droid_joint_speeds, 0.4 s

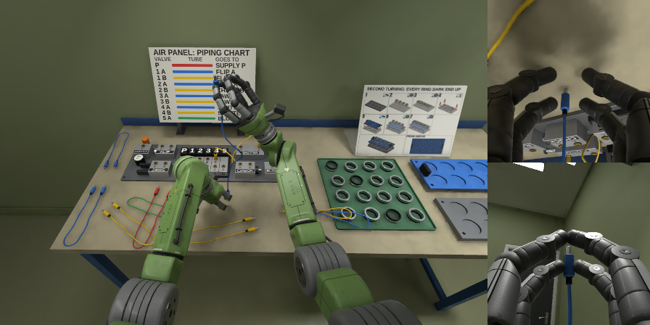R joints -9 28 16 60 160 -75 7, 644 46 467, 17 63 76, 95 -32 6, 0, tips 19 -7 146, 18 5 146, -18 12 147, -18 -12 147. L joints -8 -5 59 50 40 -101 -81, 606 91 50, 32 -19 -93, 51 86 0, 24, tips 18 20 147, 18 -20 146, -18 -20 147, -18 20 147. Torso joints 776. Base. Head 0 46. Camera 115 0 744, 70 0 -72, 0 -100 0

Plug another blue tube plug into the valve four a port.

[0.00, 0.00, 0.00, 0.00, 0.00, 0.00, 0.00, 1.00, 0.000, 0.000, 0.000, 0.000, 0.000, 0.000, 0.000, 0.000, 0.000, 0.000, 0.000, 0.000, -0.03, 0.01, -0.03, -0.01, -0.04, 0.05, 0.03, 0.81, 0.000, 0.000, 0.000, 0.000, 0.000, 0.000, 0.000, 0.000, 0.000, 0.000, 0.000, 0.000, 0.000, 0.000, 0.000, 0.000, 0.00, 0.00]
